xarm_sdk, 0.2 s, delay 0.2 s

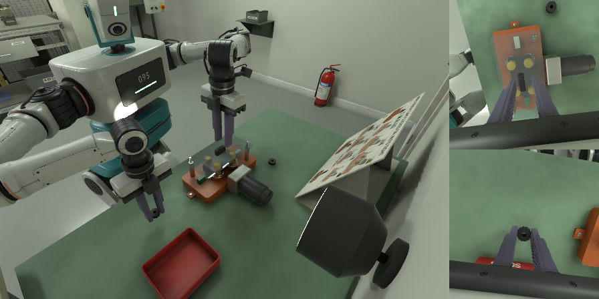R 351 -267 49, -1 0 -100, 29 96 -1, 26. L 432 -7 150, 0 0 -100, 96 -29 0, 32. Base. Camera 692 -508 575, -35 69 -64, 89 45 -1
right.set_servo_cartesian([350.8, -267.2, 48.8, -179.6, -0.4, 163.2])
right.set_gripper_position(173)
left.set_servo_cartesian([432.3, -7.5, 149.6, -180.0, -0.3, 72.9])
left.set_gripper_position(213)
base.move(0.0, 0.0, 0.0)

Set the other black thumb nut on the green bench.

right.set_servo_cartesian([351.1, -268.0, 23.2, -179.8, -0.2, 163.3])
right.set_gripper_position(109)
left.set_servo_cartesian([425.3, -13.2, 147.9, -179.9, -0.1, 72.9])
